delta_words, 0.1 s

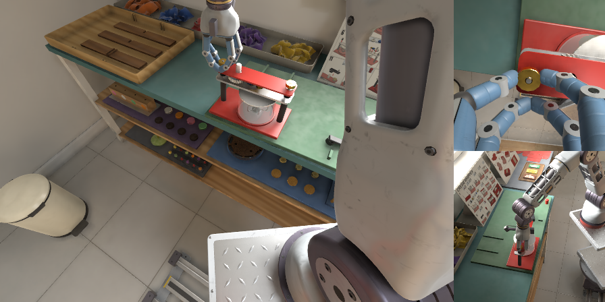R -17 356 541, 0 100 0, 94 0 -33, 20, tips 18 -18 145, 18 18 146, -18 6 145, -18 -3 146. Head -5 56. Camera 534, 0 83 55, 100 0 0

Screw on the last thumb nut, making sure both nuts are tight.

R left 3 up 1 cw 9 close 16t500526487i500462478m500464474r500536473
